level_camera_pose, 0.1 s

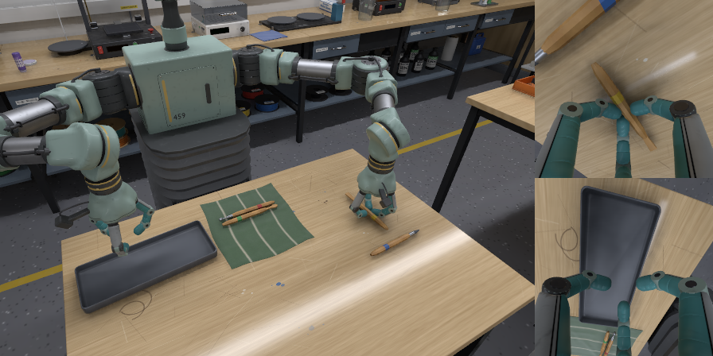R -304 552 499, 0 100 0, -22 0 97, 37, tips 0 -27 133, 23 13 133, -23 13 133. L 268 623 656, 0 100 0, -89 0 -46, 11, tips 0 18 133, 9 -7 131, -9 -7 132. Base. Camera 628, 0 61 79, 100 0 0
R424638375500600500478500597037t500500500i500500500m500500500 L567656414500600500411500454011t500500500i500500500m500500500 B500500500

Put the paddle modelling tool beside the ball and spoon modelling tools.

L567653414500600500411500453000t500496498i498503499m502503499
